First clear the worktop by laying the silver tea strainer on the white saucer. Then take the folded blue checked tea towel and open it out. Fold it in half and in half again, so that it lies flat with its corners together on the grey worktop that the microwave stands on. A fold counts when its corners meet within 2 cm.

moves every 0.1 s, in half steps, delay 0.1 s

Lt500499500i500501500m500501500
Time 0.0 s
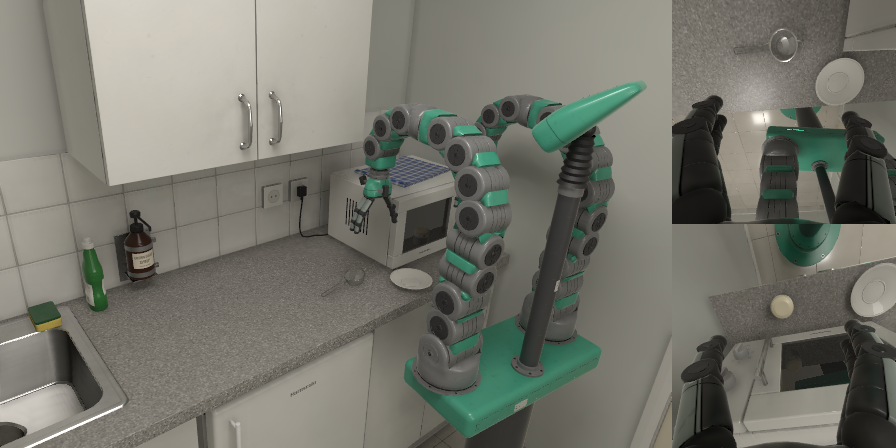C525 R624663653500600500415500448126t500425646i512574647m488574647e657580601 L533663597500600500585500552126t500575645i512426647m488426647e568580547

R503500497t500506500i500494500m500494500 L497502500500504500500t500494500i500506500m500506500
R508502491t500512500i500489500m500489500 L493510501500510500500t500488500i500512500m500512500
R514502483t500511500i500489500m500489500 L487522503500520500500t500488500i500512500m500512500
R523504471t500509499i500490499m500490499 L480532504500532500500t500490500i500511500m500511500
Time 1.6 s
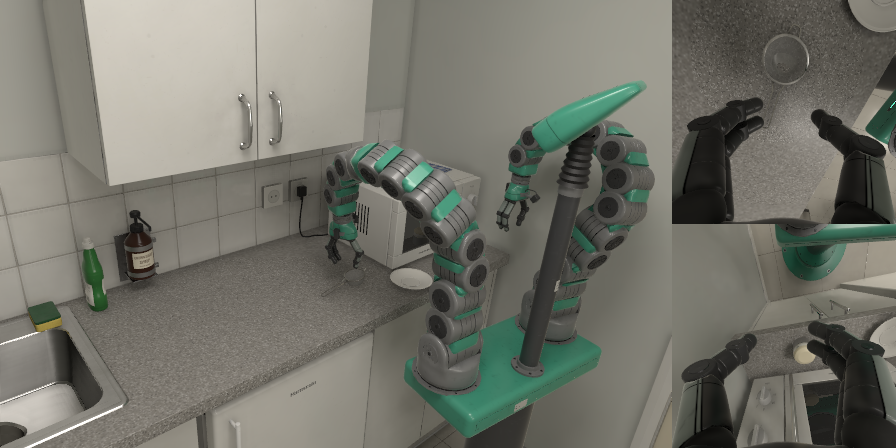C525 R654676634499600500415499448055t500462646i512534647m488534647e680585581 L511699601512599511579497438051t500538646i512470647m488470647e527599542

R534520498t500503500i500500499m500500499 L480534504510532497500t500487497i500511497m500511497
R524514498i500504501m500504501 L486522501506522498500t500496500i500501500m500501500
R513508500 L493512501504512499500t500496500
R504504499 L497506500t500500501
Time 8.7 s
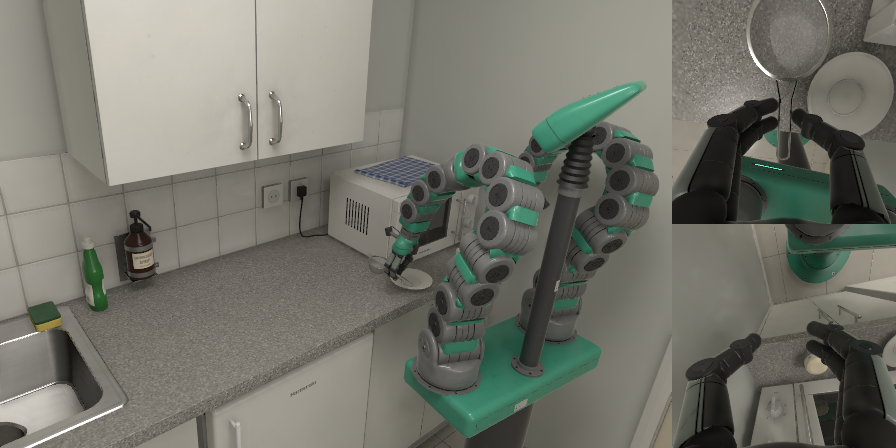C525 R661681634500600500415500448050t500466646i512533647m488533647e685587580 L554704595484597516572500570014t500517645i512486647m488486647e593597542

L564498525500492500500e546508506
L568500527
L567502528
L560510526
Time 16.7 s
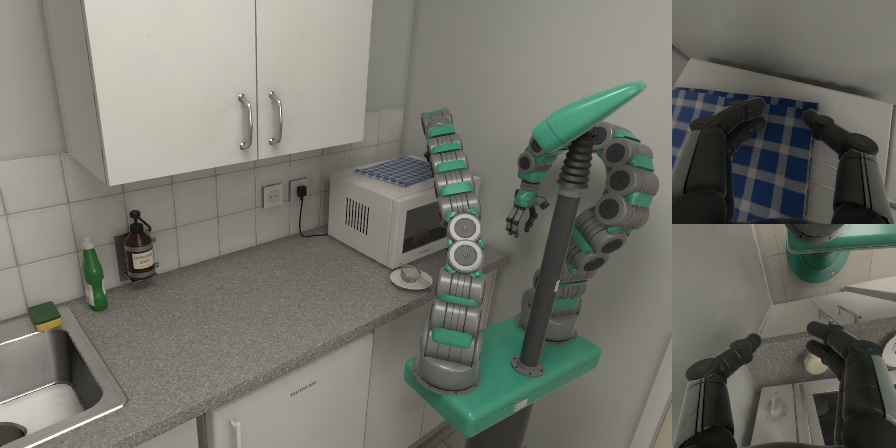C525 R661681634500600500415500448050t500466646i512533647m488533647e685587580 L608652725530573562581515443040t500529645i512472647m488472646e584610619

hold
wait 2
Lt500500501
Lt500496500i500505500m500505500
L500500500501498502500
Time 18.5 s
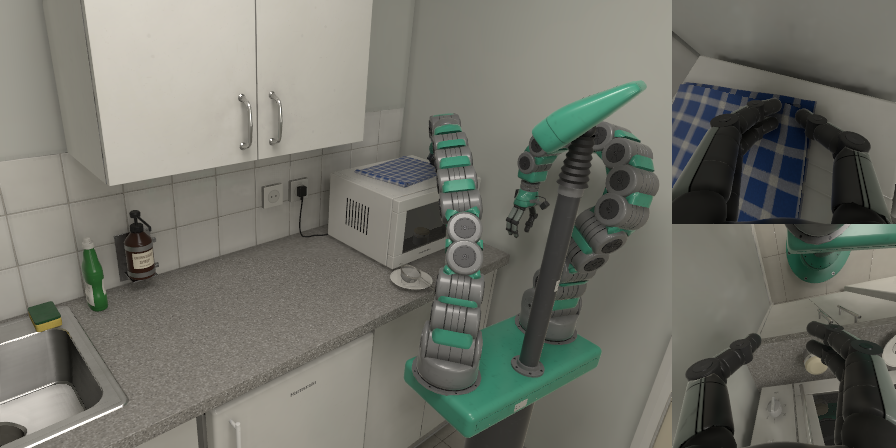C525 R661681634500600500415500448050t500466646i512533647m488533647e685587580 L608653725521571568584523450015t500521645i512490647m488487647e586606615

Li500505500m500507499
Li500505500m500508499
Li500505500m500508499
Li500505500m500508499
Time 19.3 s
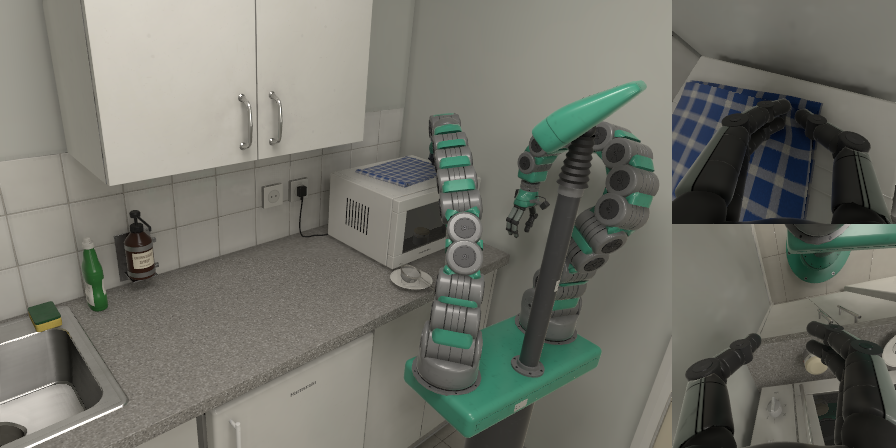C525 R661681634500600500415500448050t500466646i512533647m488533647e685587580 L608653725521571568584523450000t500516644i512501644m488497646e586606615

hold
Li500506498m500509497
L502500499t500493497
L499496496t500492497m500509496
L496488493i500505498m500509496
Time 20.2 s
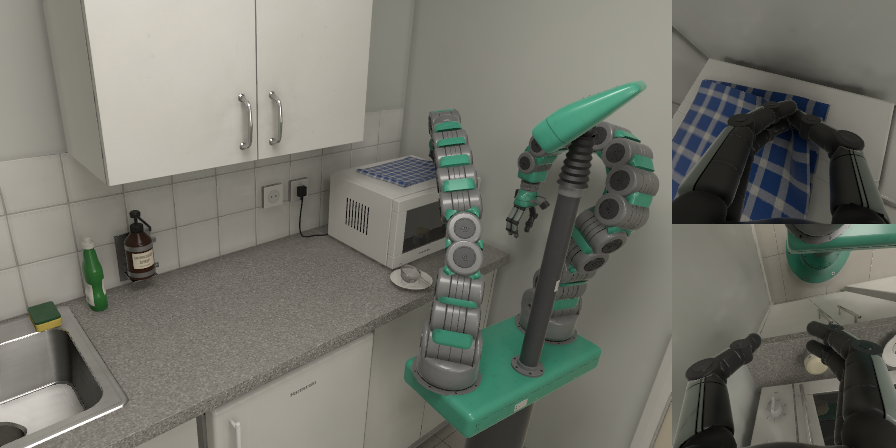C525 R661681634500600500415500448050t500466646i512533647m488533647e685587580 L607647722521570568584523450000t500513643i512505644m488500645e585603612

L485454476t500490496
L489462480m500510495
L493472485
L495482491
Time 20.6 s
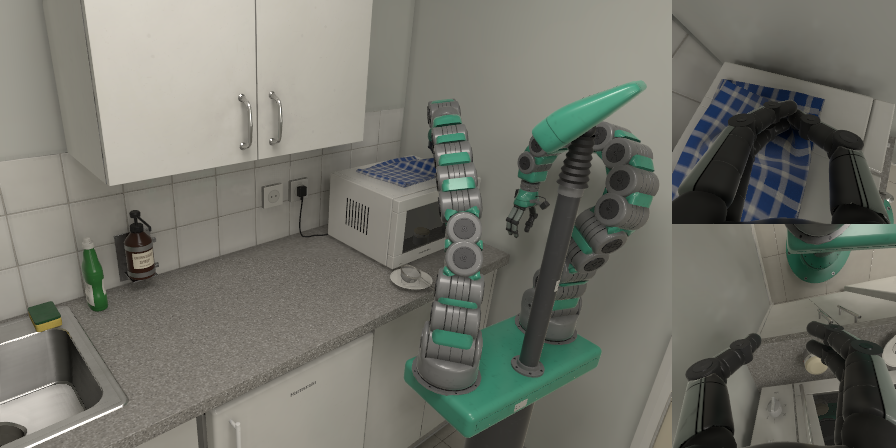C525 R661681634500600500415500448050t500466646i512533647m488533647e685587580 L604638717521570568584523450000t500513644i512506644m488500646e583599607

L497490497
hold
L500498500
hold
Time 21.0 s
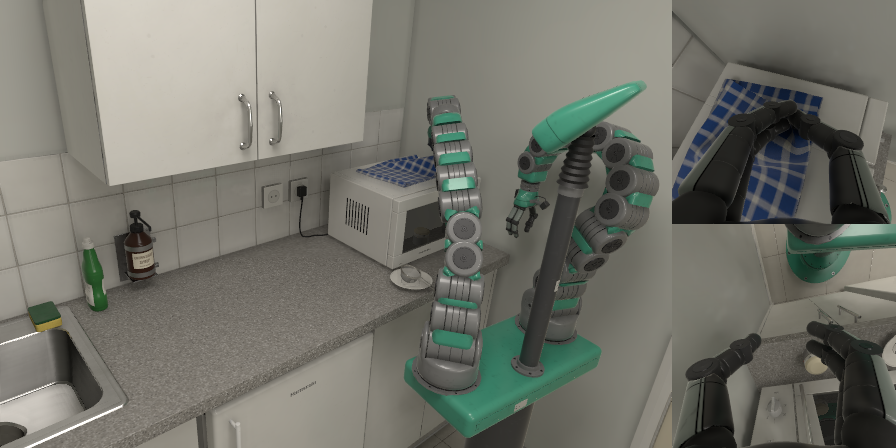C525 R661681634500600500415500448050t500466646i512533647m488533647e685587580 L603636716521571567584523450000t500513644i512506644m488500646e583598606

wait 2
L498492488503500500500
L494482474506500501500
L488468453507502499500
L482458434509504498500
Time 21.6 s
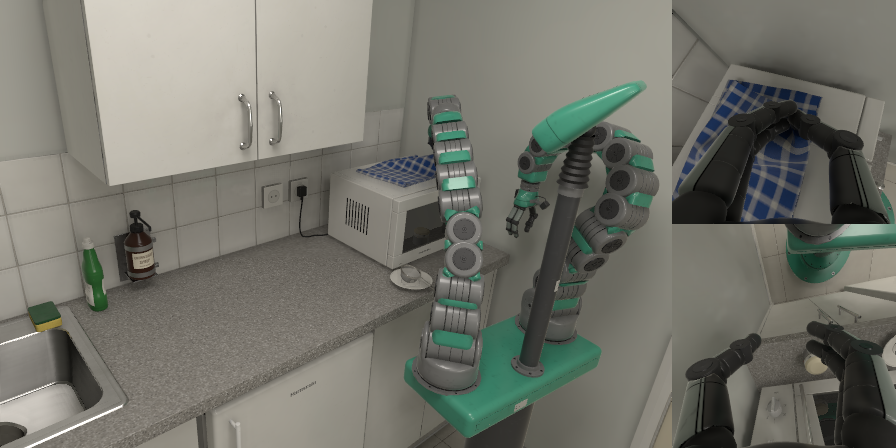C525 R661681634500600500415500448050t500466646i512533647m488533647e685587580 L602633713521569569584524451000t500513644i512506644m488500646e582595602

L477440418513504497500
L474436408515504496500
L471432402515504496500
L471432402514504499500
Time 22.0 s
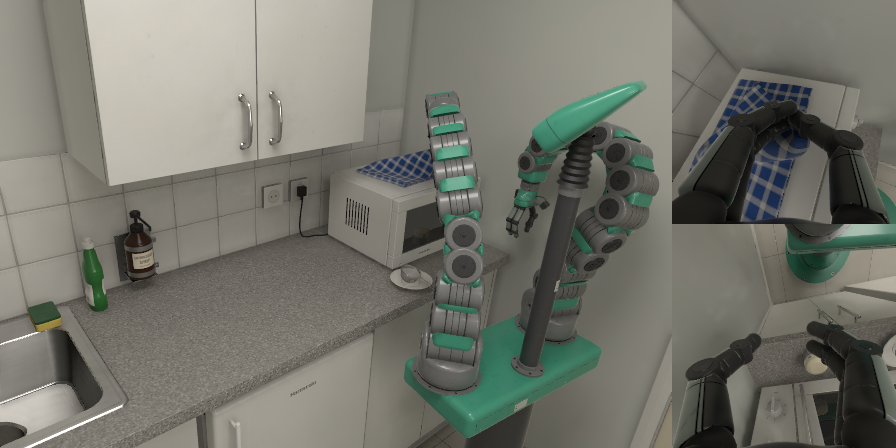C525 R661681634500600500415500448050t500466646i512533647m488533647e685587580 L598621696524561576583528452000t500513644i512506644m488500646e574586581

L465430407516502500500
L459436409513500503500
L450436414511496507500m500510495
L440436420510492512500
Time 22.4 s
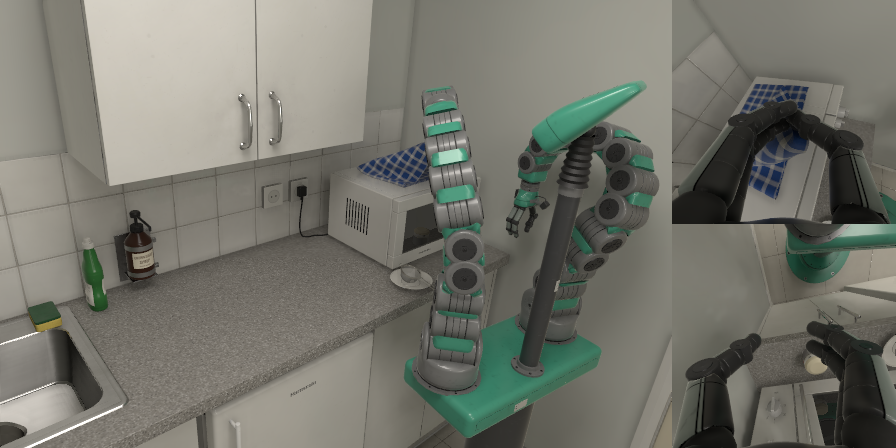C525 R661681634500600500415500448050t500466646i512533647m488533647e685587580 L591607676525551583582534455000t500513644i512506644m488501646e566580556

L431436425508488516500
L428436425508484519500
L426440426508482519500
L425440427508482519500
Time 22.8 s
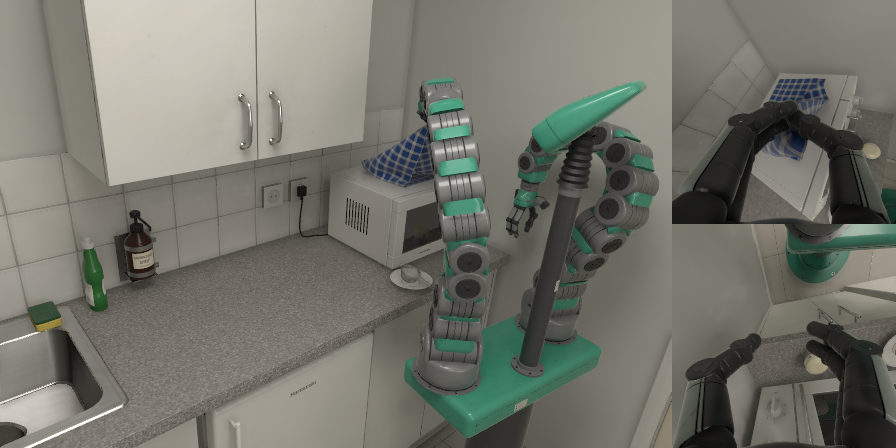C525 R661681634500600500415500448050t500466646i512533647m488533647e685587580 L576593659512546588581546465000t500513644i512506644m488501646e565576535

L425440427508484519500
L426442429508482519500
L426438426507482521500
L426438426506480523500
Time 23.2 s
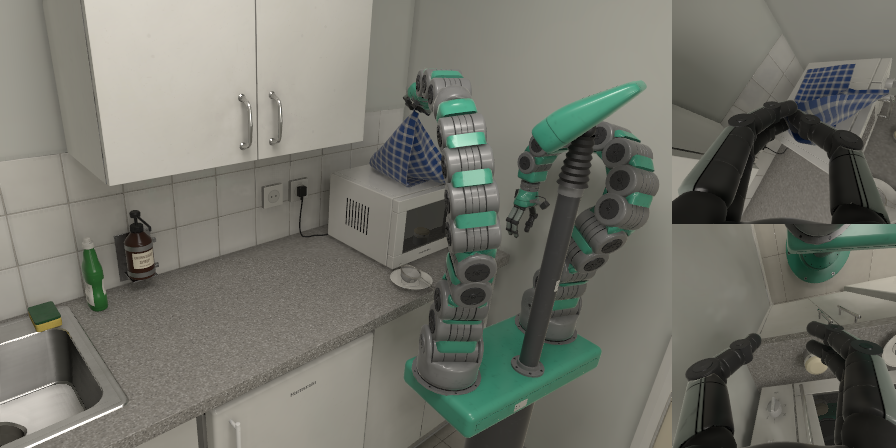C525 R661681634500600500415500448050t500466646i512533647m488533647e685587580 L557578640492539592577561481000t500513644i512506644m488501646e568573516

L423442429505478525500
L423446429502478524500
L422448427499476527500
L420448428499474530500
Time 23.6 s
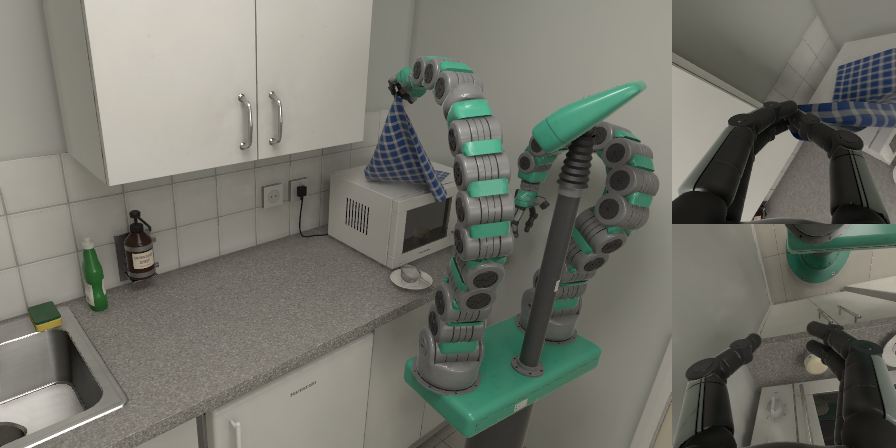C525 R661681634500600500415500448050t500466646i512533647m488533647e685587580 L543567626475533591568573492000t500513644i512506644m488501646e572573508

L420448428497472531500
L422448427496472529500
L422450427496472529500
L420452428496472529500
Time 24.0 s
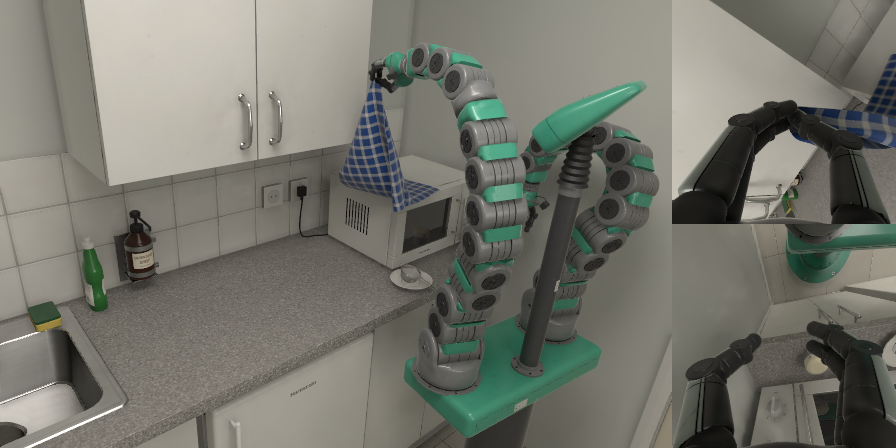C525 R661681634500600500415500448050t500466646i512533647m488533647e685587580 L523554608449526582548587503000t500513644i512506644m488501646e578572502

L421456425496472529500
L421462423494470528500e511502491
L423468419492468525500
L423472419489468525500
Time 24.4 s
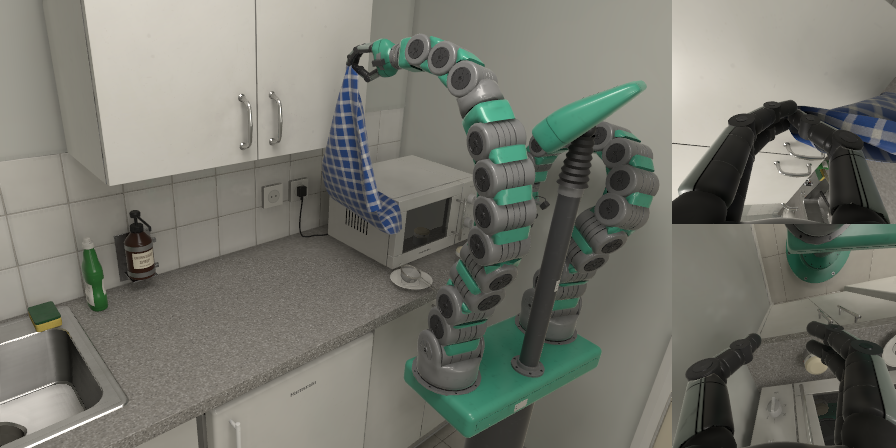C525 R661681634500600500415500448050t500466646i512533647m488533647e685587580 L507545593431517570530595507000t500513644i512506644m488501646e580572499

L421474417489468525500
L423476416491470523500
L431480425492472522500
L441484437492474519500
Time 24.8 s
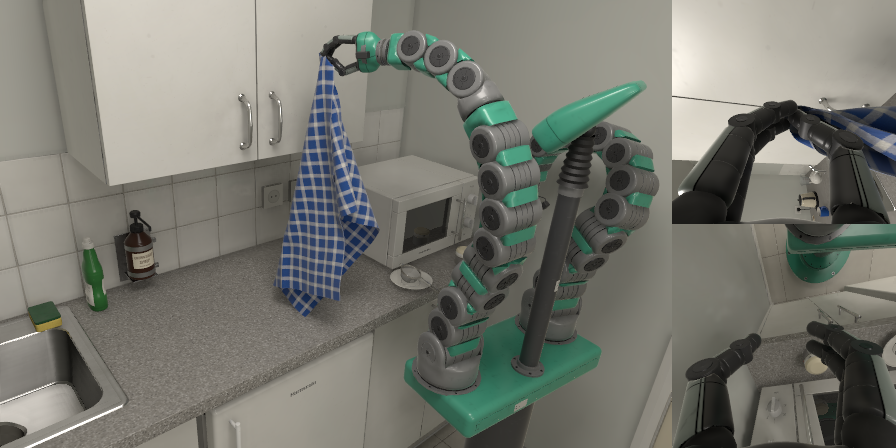C525 R661681634500600500415500448050t500466646i512533647m488533647e685587580 L488538572414507550510599504000t500513644i512506644m488500646e581572498

L456488456493482514500
L473492470496488508500
L486498486
L495500494500498503500
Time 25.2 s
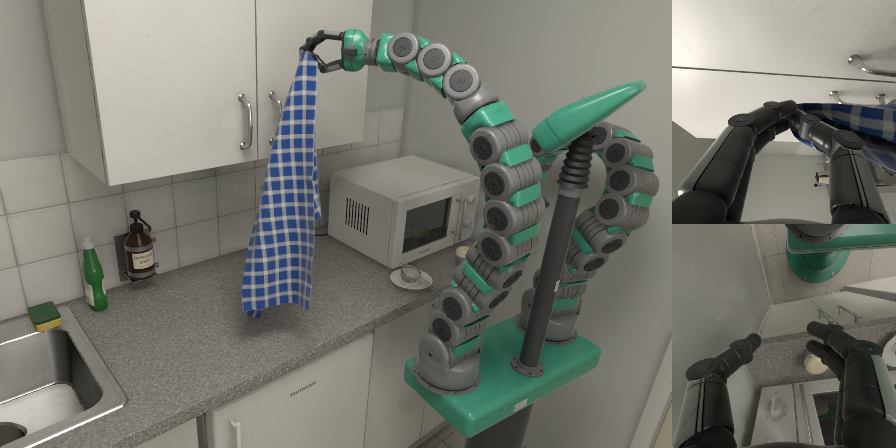C525 R661681634500600500415500448050t500466646i512533647m488533647e685587580 L480536563409501540501600501000t500513644i512506644m488500646e581572499

L500500500
hold
hold
hold
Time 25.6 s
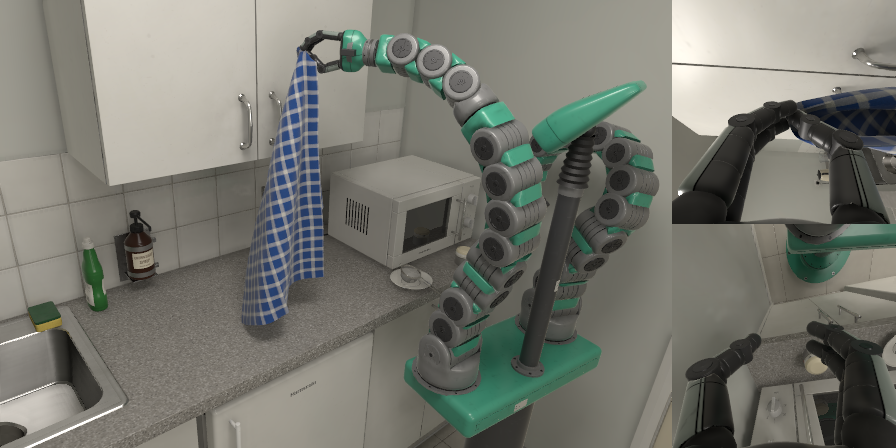C525 R661681634500600500415500448050t500466646i512533647m488533647e685587580 L480536562408500540500600501000t500513644i512506644m488500646e582573499

hold
hold
hold
hold
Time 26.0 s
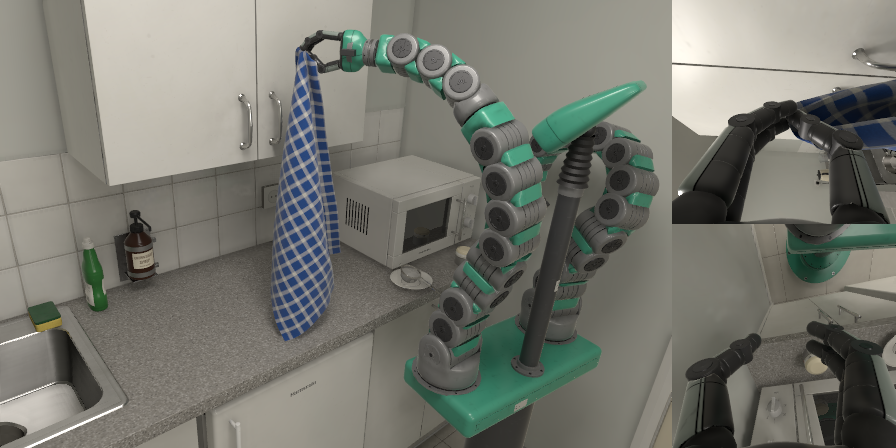C525 R661681634500600500415500448050t500466646i512533647m488533647e685587580 L480536563408500540500600501000t500513644i512506644m488500646e581573499

hold
hold
hold
hold
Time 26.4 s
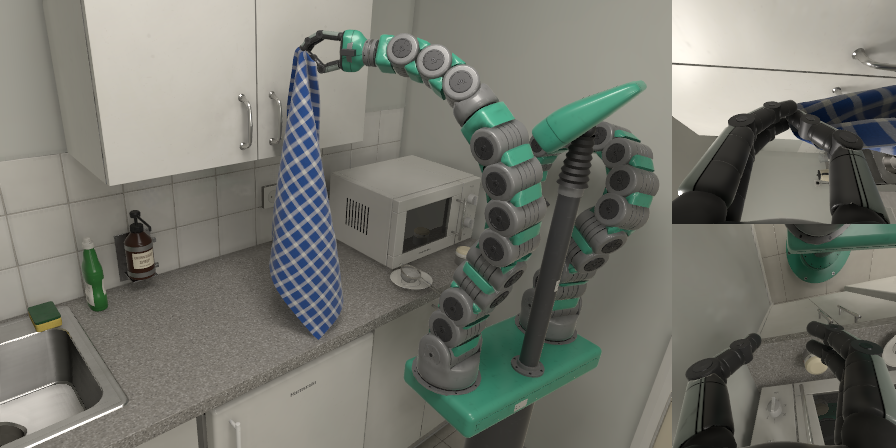C525 R661681634500600500415500448050t500466646i512533647m488533647e685587580 L480536563408500540500600501000t500513644i512506644m488500646e581573499

hold
hold
hold
hold
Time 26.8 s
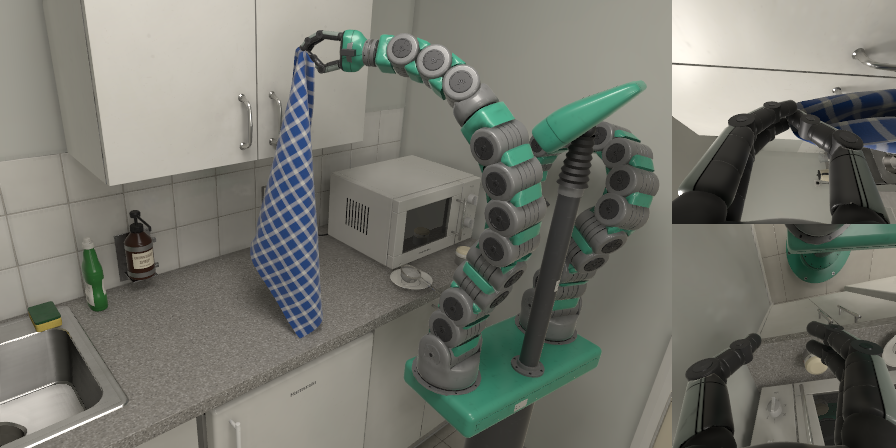C525 R661681634500600500415500448050t500466646i512533647m488533647e685587580 L480536563408500540500600501000t500513644i512506644m488500646e581573499

hold
hold
hold
hold
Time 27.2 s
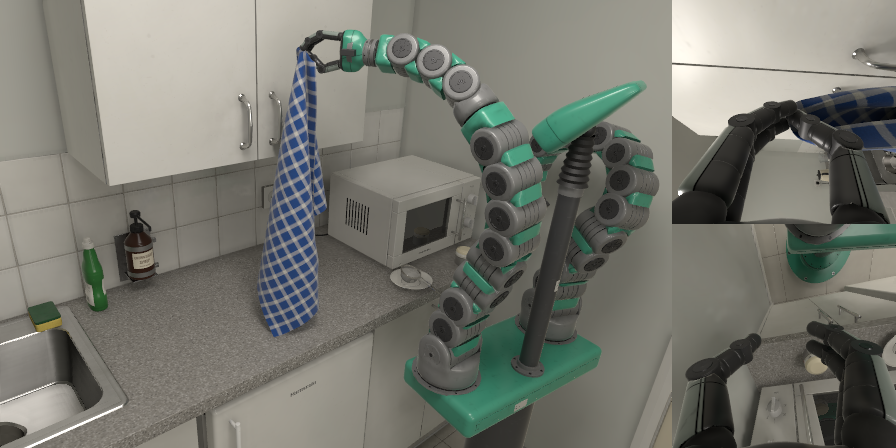C525 R661681634500600500415500448050t500466646i512533647m488533647e685587580 L480536563408500540500600501000t500513644i512506644m488500646e581573499

hold
hold
hold
hold
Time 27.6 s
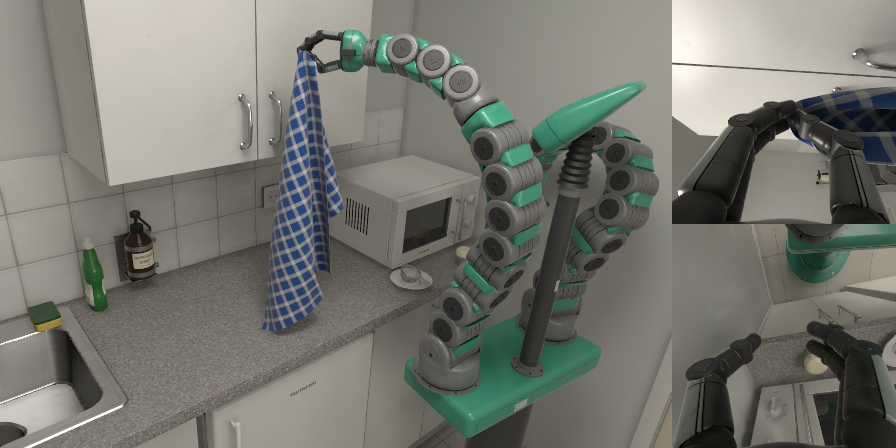C525 R661681634500600500415500448050t500466646i512533647m488533647e685587580 L480536563408500540500600501000t500513644i512506644m488500646e581573499

hold
hold
hold
hold
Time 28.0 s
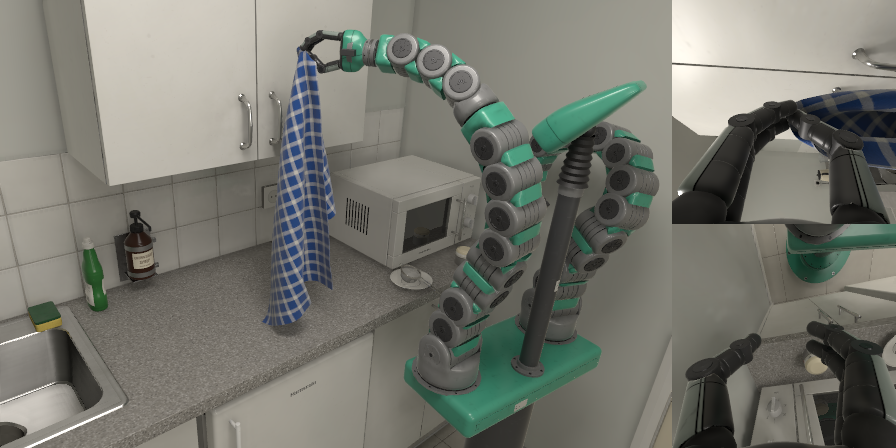C525 R661681634500600500415500448050t500466646i512533647m488533647e685587580 L480536563408500540500600501000t500513644i512506644m488500646e581573499

hold
hold
hold
hold
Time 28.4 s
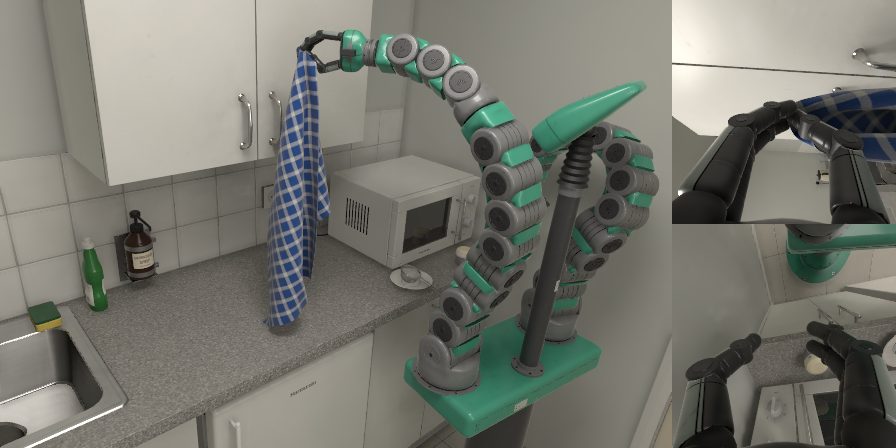C525 R661681634500600500415500448050t500466646i512533647m488533647e685587580 L480536563408500540500600501000t500513644i512506644m488500646e581573499

hold
hold
hold
hold
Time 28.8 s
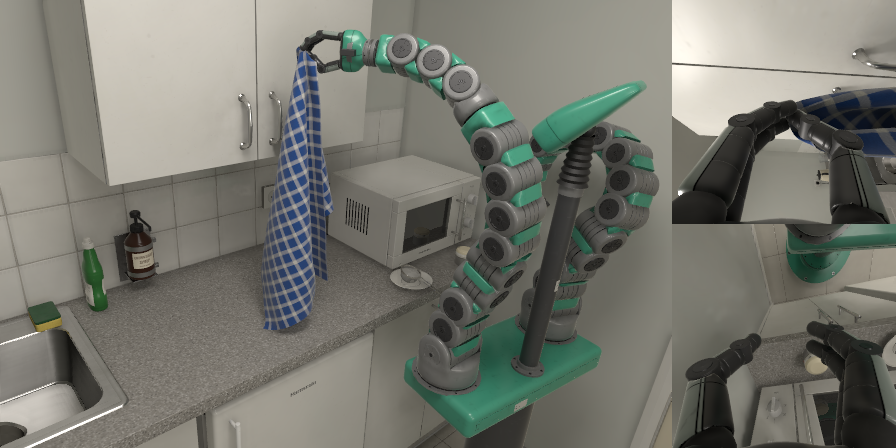C525 R661681634500600500415500448050t500466646i512533647m488533647e685587580 L480536563408500540500600501000t500513644i512506644m488500646e581573499

hold
hold
hold
hold
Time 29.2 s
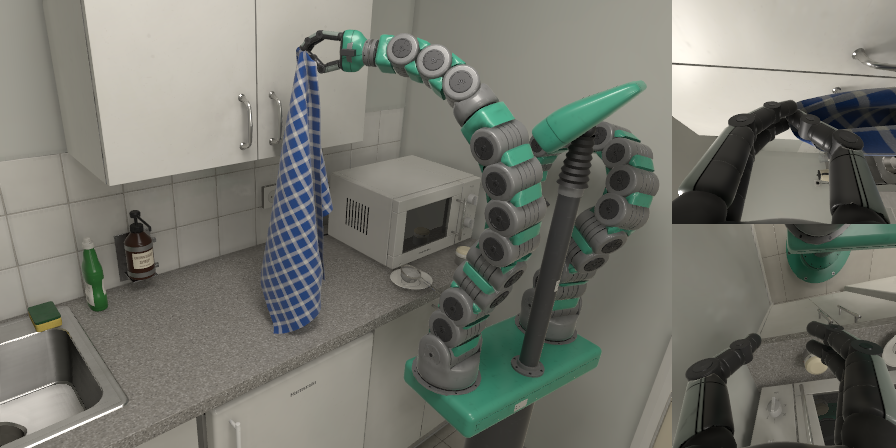C525 R661681634500600500415500448050t500466646i512533647m488533647e685587580 L480536563408500540500600501000t500513644i512506644m488500646e581573499

hold
hold
hold
hold
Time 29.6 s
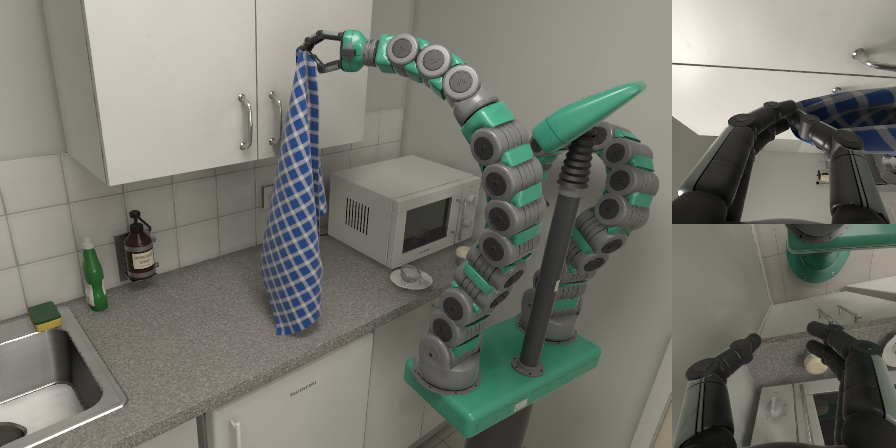C525 R661681634500600500415500448050t500466646i512533647m488533647e685587580 L480536563408500540500600501000t500513644i512506644m488500646e581573499

hold
hold
hold
hold
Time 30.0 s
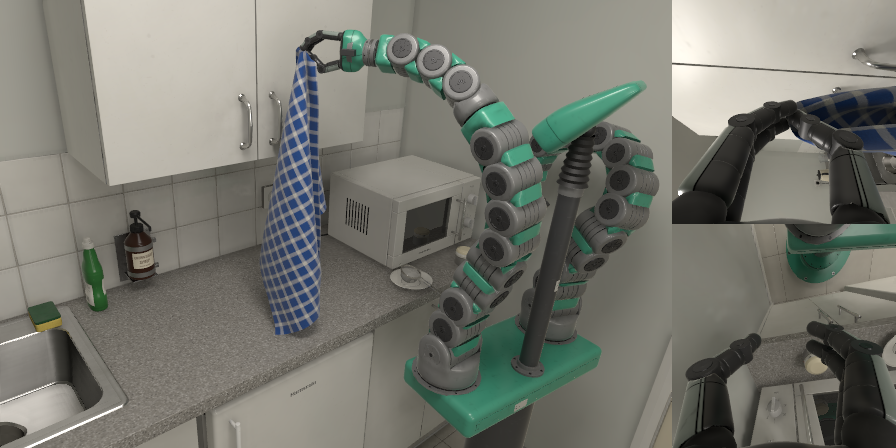C525 R661681634500600500415500448050t500466646i512533647m488533647e685587580 L480536563408500540500600501000t500513644i512506644m488500646e581573499

hold
hold
hold
hold
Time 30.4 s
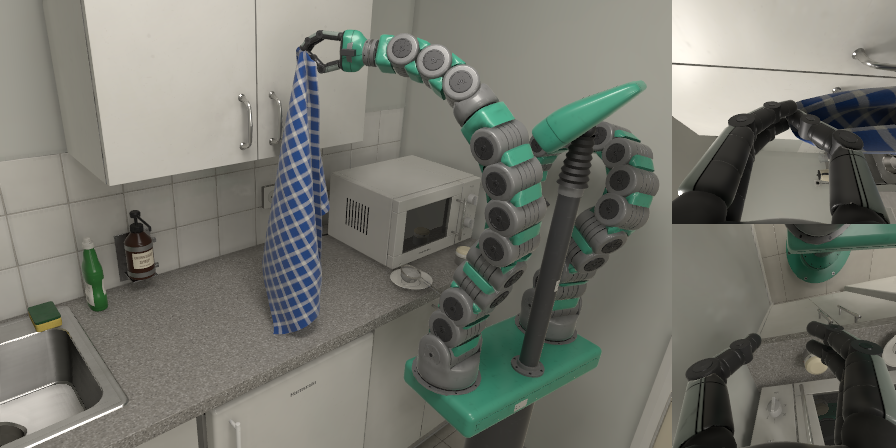C525 R661681634500600500415500448050t500466646i512533647m488533647e685587580 L480536563408500540500600501000t500513644i512506644m488500646e581573499

hold
hold
hold
hold
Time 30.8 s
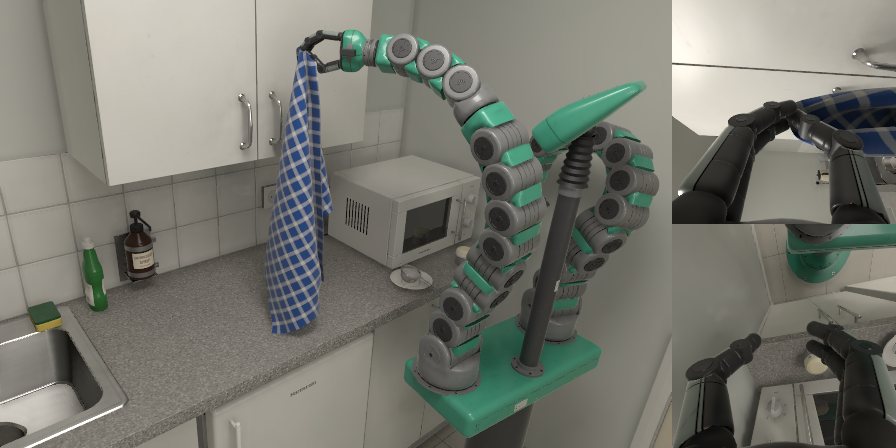C525 R661681634500600500415500448050t500466646i512533647m488533647e685587580 L480536563408500540500600501000t500513644i512506644m488500646e581573499

hold
hold
hold
hold
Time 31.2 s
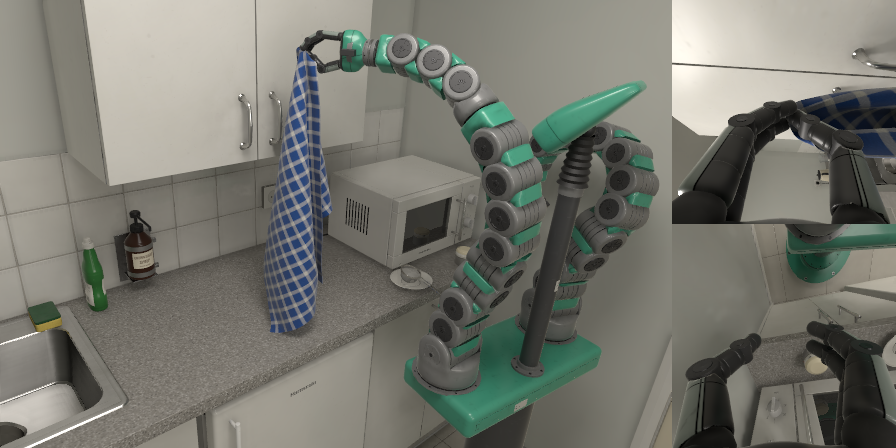C525 R661681634500600500415500448050t500466646i512533647m488533647e685587580 L480536563408500540500600501000t500513644i512506644m488500646e581573499

Re526506510
Re542512517
Re544514518
Re541516521
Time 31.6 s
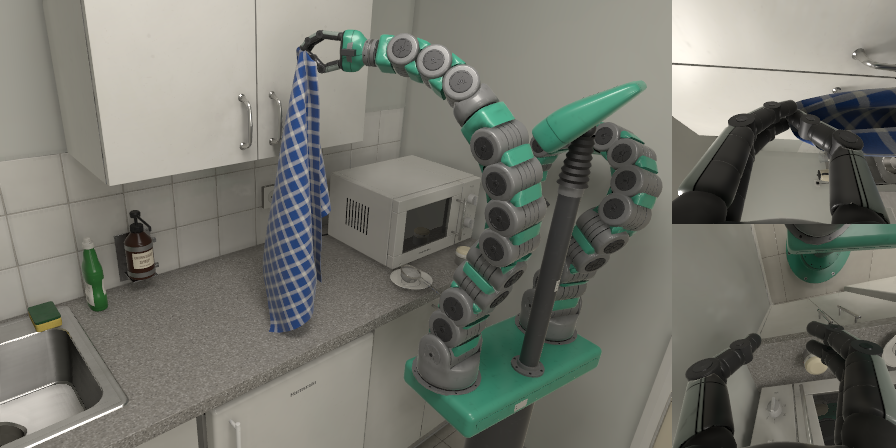C525 R661681634500600500415500448050t500466646i512533647m488533647e692589583 L480536563408500540500600501000t500513644i512506644m488500646e581573499

Re541518521
Re539520522
Re537522524
Re536522525
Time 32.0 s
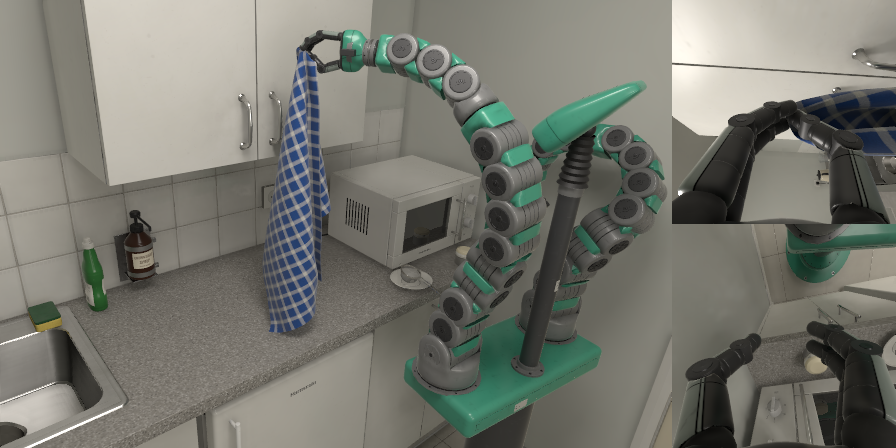C525 R661681634500600500415500448050t500466646i512533647m488533647e699593586 L480536563408500540500600501000t500513644i512506644m488500646e581573499

Re534524526
Re532526526
R491498492501498502500
R475498482504496505500
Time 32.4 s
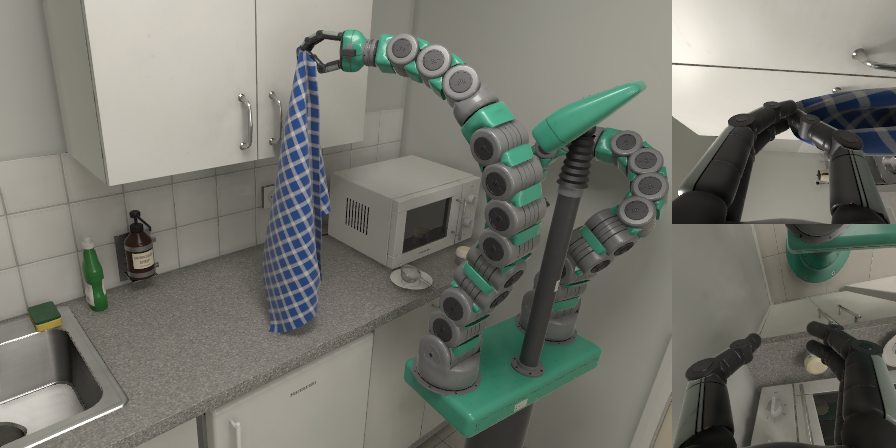C525 R661681633500600500415500447050t500466646i512533647m488533647e707598591 L480536563408500540500600501000t500513644i512506644m488500646e581573499

R455496467508490509500
R435496452511486514500e507508474
R418494438514484517500e511512475
R406490430515480521500
